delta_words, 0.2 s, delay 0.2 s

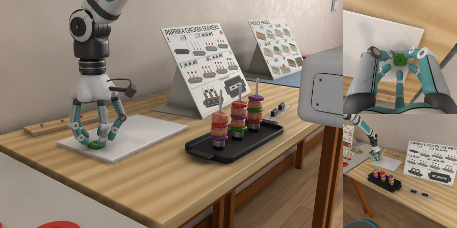R -174 296 810, 0 100 0, -98 0 -20, 46, tips 0 -32 147, 30 -10 147, 18 25 146, -19 25 146, -30 -9 146. Base. Camera 334, 0 29 96, 100 0 0

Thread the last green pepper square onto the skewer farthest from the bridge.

R left 1 down 13 tipaway 0 close 2t500502500i498501500m499499500r501499500l501500500 B500500500
